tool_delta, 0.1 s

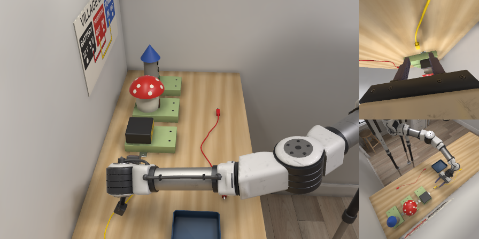R -114 703 644, 4 67 74, -100 -1 6, 48. Base. Camera 763, 0 63 78, 100 0 0

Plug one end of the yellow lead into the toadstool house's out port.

R508500521502500502482 B500500500
